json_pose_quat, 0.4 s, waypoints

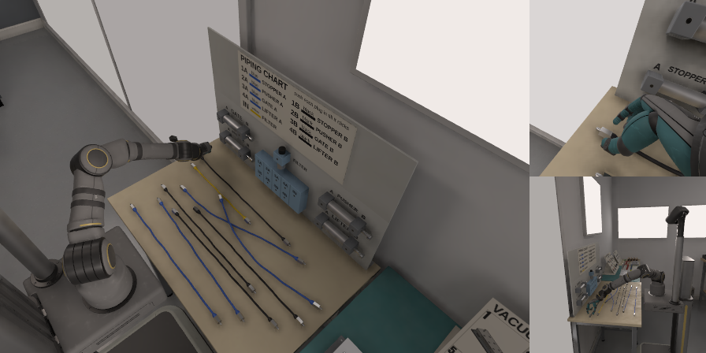R 578 315 28, 3 47 -88, 100 -6 0, 16, tips 13 19 105, 13 59 106, 5 36 63. Base. Camera 106 -616 1058, 43 49 -75, 76 -65 1
{"arm": {"position": [0.578, 0.315, 0.028], "rotation": [0.166, -0.707, -0.665, -0.176], "gripper": 0.016, "thumb": [0.013, 0.019, 0.105], "index": [0.013, 0.059, 0.106], "middle": [0.005, 0.036, 0.063]}, "base": [0.000, 0.000, 0.000]}

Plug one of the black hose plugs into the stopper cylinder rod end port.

{"arm": {"position": [0.578, 0.321, 0.016], "gripper": 0.004, "thumb": [0.014, 0.026, 0.103], "index": [0.013, 0.053, 0.104], "middle": [0.005, 0.036, 0.061]}}
